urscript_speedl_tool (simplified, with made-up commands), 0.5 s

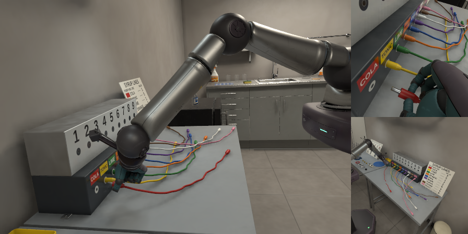R -192 356 704, -42 90 7, 17 0 99, 3, tips 18 34 106, 18 58 108, 7 45 63, -10 42 56, -22 41 51. Base. Camera 416, -1 21 98, 100 7 0

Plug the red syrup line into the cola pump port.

speedl(in_tool([0.027, -0.002, 0.053, -0.03, 0.01, 0.04]), a=5)
rq_move(255)
set_thumb([0.000, 0.000, 0.000])
set_index([0.000, 0.000, 0.000])
set_middle([0.000, 0.000, 0.000])
set_ring([0.000, 0.000, 0.000])
set_little([0.000, 0.000, 0.000])
set_base([0.000, 0.000, 0.000])
